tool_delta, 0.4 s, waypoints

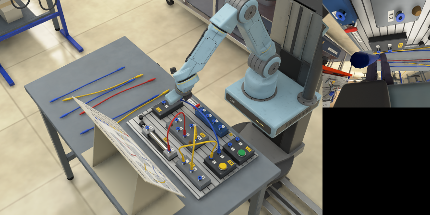R 14 1269 1204, -11 93 35, -80 12 -59, 9. Base. Camera 1398, -4 74 67, 100 5 0

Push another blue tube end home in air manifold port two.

R525462476500553504491 B500500500
